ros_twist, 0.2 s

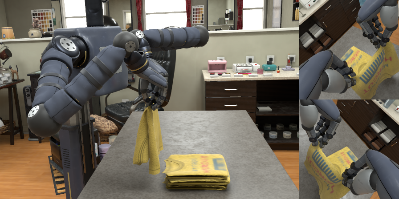R 415 -192 296, -20 5 -98, 62 78 -9, 0, tips 16 39 124, 23 50 126, 6 50 126, -13 47 121, -28 49 109. L 360 -85 296, -8 -19 -98, -100 -4 9, 0, tips 16 -40 125, 22 -54 127, 4 -53 127, -12 -47 122, -28 -49 109. Base. Camera 930 -1049 543, -50 83 -23, 86 51 -4

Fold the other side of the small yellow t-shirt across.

right_twist: {linear: {x: -0.042, y: -0.022, z: -0.035}, angular: {x: 0.00, y: -0.02, z: -0.01}}
right_gripper: {position: 0.000}
right_thumb: {thumb_x: 0.000, thumb_y: 0.000, thumb_z: 0.000}
right_index: {index_x: 0.000, index_y: 0.000, index_z: 0.000}
right_middle: {middle_x: 0.000, middle_y: 0.000, middle_z: 0.000}
right_ring: {ring_x: 0.000, ring_y: 0.000, ring_z: 0.000}
right_little: {little_x: 0.000, little_y: 0.000, little_z: 0.000}
left_twist: {linear: {x: -0.038, y: -0.021, z: -0.036}, angular: {x: 0.00, y: 0.00, z: 0.00}}
left_gripper: {position: 0.000}
left_thumb: {thumb_x: 0.000, thumb_y: 0.000, thumb_z: 0.000}
left_index: {index_x: 0.000, index_y: 0.000, index_z: 0.000}
left_middle: {middle_x: 0.000, middle_y: 0.000, middle_z: 0.000}
left_ring: {ring_x: 0.000, ring_y: 0.000, ring_z: 0.000}
left_little: {little_x: 0.000, little_y: 0.000, little_z: 0.000}
cmd_vel: {linear: {x: 0.000, y: 0.000}, angular: {z: 0.00}}
